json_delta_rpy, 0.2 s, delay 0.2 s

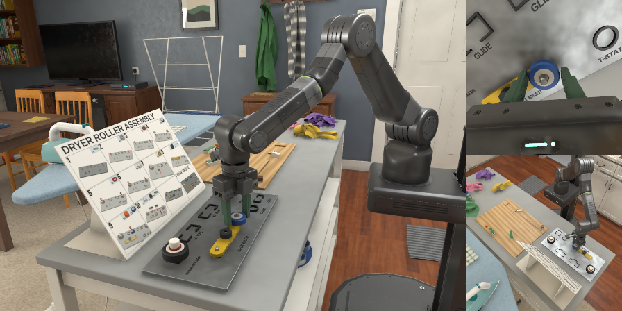R 480 483 43, 0 0 -100, -46 -89 0, 52. Base. Camera 183 1220 484, 36 -88 -33, -93 -36 -4

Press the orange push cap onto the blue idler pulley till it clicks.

{"arm": {"position": {"x": 0.0, "y": 0.3, "z": 7.9}, "grip": 0.55}}
